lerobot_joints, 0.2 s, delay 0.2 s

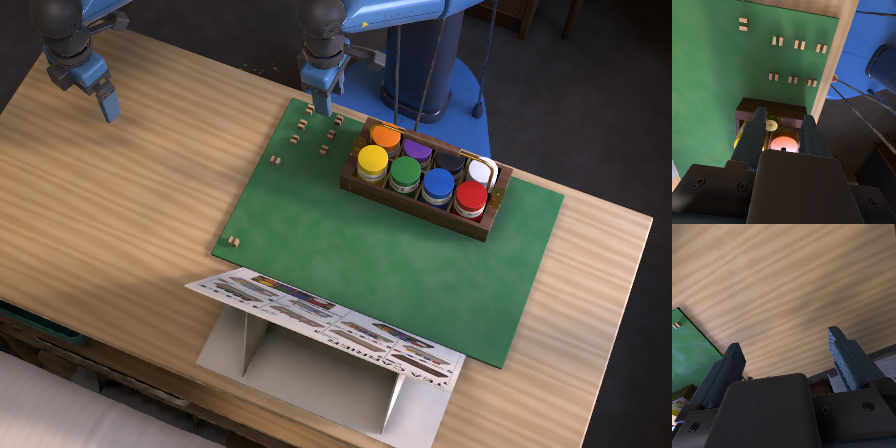R joints 9 31 79 0 -109 2, 602 -302 233, 0 0 -100, -20 -98 0, 94. L joints -35 1 108 -4 -110 -52, 375 26 159, 2 6 -100, -100 -6 -2, 39. Torso joints 815. Base. Camera 1191 489 1614, -38 -21 -90, -48 88 0
{"right_j1.pos": 9.3, "right_j2.pos": 30.7, "right_j3.pos": 78.8, "right_j4.pos": -0.2, "right_j5.pos": -109.4, "right_j6.pos": 2.4, "right_grip.pos": 100, "left_j1.pos": -35.1, "left_j2.pos": 0.7, "left_j3.pos": 107.7, "left_j4.pos": -3.9, "left_j5.pos": -109.7, "left_j6.pos": -52.4, "left_grip.pos": 41, "t1.pos": 815.0, "forward.pos": 0.0, "left.pos": 0.0, "turn_left.pos": 0.0}

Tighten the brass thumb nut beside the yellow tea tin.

{"right_j1.pos": 9.3, "right_j2.pos": 30.7, "right_j3.pos": 78.8, "right_j4.pos": -0.2, "right_j5.pos": -109.4, "right_j6.pos": 2.4, "right_grip.pos": 100, "left_j1.pos": -36.8, "left_j2.pos": 2.5, "left_j3.pos": 108.6, "left_j4.pos": -0.1, "left_j5.pos": -111.2, "left_j6.pos": -38.5, "left_grip.pos": 100, "t1.pos": 815.0, "forward.pos": -0.1, "left.pos": -0.1, "turn_left.pos": 0.0}
